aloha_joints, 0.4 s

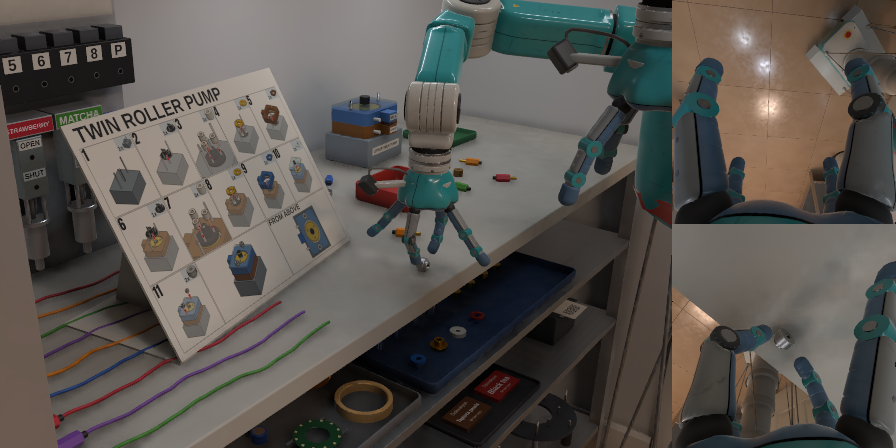R joints 92 42 -91 92 97 -73 -156, 482 -126 32, 0 0 -100, -73 -68 0, 34, tips 0 -24 124, 92 0 112, 0 24 123, -94 0 110. L joints 88 69 -50 105 -72 112 -30, 419 280 265, 0 0 -100, 0 -100 0, 126, tips 0 73 123, 73 0 123, 0 -73 123, -73 0 123. Torso joints 408. Base. Camera 808 845 484, -18 -91 -37, -98 19 1
[1.532, 1.205, -0.866, 1.825, -1.252, 1.953, -0.520, 1.00, 0.000, 0.073, 0.123, 0.073, 0.000, 0.123, 0.000, -0.073, 0.123, -0.073, 0.000, 0.123, 1.614, 0.726, -1.587, 1.602, 1.691, -1.278, -2.725, 0.27, 0.000, -0.024, 0.124, 0.092, 0.000, 0.112, 0.000, 0.024, 0.123, -0.094, 0.000, 0.110, 0.408, 0.000, 0.000, 0.000]

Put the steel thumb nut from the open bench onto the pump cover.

[1.532, 1.205, -0.866, 1.825, -1.252, 1.953, -0.520, 1.00, 0.000, 0.073, 0.123, 0.073, 0.000, 0.123, 0.000, -0.073, 0.123, -0.073, 0.000, 0.123, 1.580, 0.709, -1.600, 1.589, 1.659, -1.253, -2.723, 0.27, 0.000, -0.024, 0.123, 0.096, 0.000, 0.108, 0.000, 0.024, 0.123, -0.096, 0.000, 0.108, 0.408, 0.000, 0.000, 0.000]
